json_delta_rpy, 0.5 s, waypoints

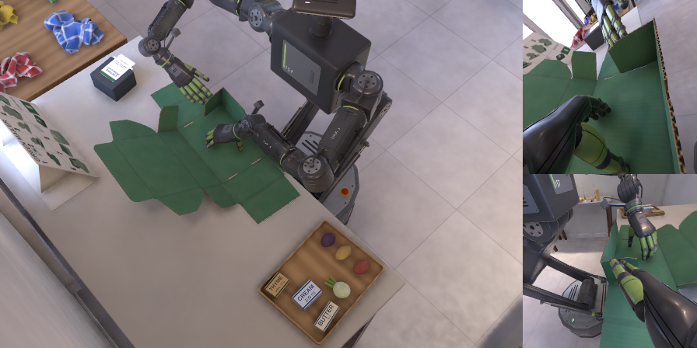R 250 -343 851, -62 12 -77, 27 96 -6, 30, tips 55 104 74, 27 145 95, 4 152 103, -18 145 98, -40 123 85. L 353 -93 796, 2 -2 -100, -42 91 -2, 89, tips 15 6 125, 21 -98 125, 4 -99 125, -13 -99 121, -28 -98 106. Base. Camera 1056 772 2506, -36 -35 -87, -71 70 1

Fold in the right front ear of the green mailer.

{"right": {"position": {"x": -5.0, "y": 26.6, "z": 0.6}, "rotation": {"roll": 0.6, "pitch": 2.1, "yaw": 0.9}, "grip": 0.33, "thumb": {"thumb_x": -0.7, "thumb_y": 0.4, "thumb_z": 0.1}, "index": {"index_x": -0.1, "index_y": -0.1, "index_z": 0.6}, "middle": {"middle_x": -0.3, "middle_y": 4.4, "middle_z": -5.3}, "ring": {"ring_x": 0.1, "ring_y": 0.0, "ring_z": -0.1}, "little": {"little_x": -0.8, "little_y": 0.4, "little_z": -0.4}}, "left": {"position": {"x": -2.0, "y": 2.1, "z": -15.9}, "rotation": {"roll": -0.5, "pitch": 0.3, "yaw": 0.3}, "grip": 0.78, "thumb": {"thumb_x": 4.8, "thumb_y": -17.0, "thumb_z": 2.0}, "index": {"index_x": 0.0, "index_y": 0.1, "index_z": 0.0}, "middle": {"middle_x": 0.0, "middle_y": 3.4, "middle_z": 0.7}, "ring": {"ring_x": 0.0, "ring_y": 0.0, "ring_z": 0.4}, "little": {"little_x": -0.2, "little_y": -1.6, "little_z": -0.3}}, "base": {"forward": 0.0, "left": -0.1, "turn_left": 0.0}}
